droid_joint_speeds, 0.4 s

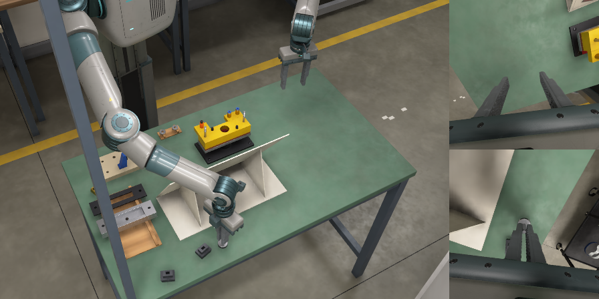R joints 69 17 -90 47 -100 71 -61, 755 -197 42, 0 0 -100, 100 5 0, 9. L joints 92 65 -112 119 81 -72 -149, 490 375 187, 0 0 -100, -41 -91 1, 68. Torso joints 897. Base. Camera 1385 -773 1506, -47 43 -77, 66 76 2

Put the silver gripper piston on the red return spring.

[0.11, 0.10, 0.01, 0.23, 0.02, 0.12, 0.12, 1.00, 0.00, 0.00, 0.00, 0.00, 0.00, 0.00, 0.00, 0.47, 0.000, 0.000, 0.000, 0.000]
